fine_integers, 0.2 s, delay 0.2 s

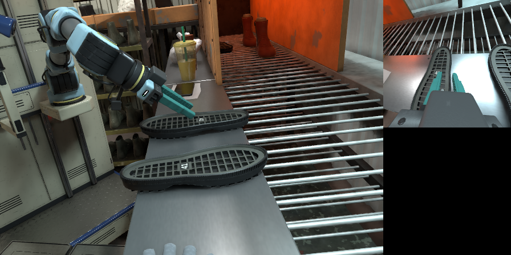R 138 -882 796, 67 -30 -67, -62 -73 -29, 26. Camera -336 -1378 1046, 64 66 -40, 68 -72 -11
13790,-88200,79646,26291,-11485,12659,2559

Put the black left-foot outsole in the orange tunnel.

13623,-88608,79611,26141,-11521,12772,2559
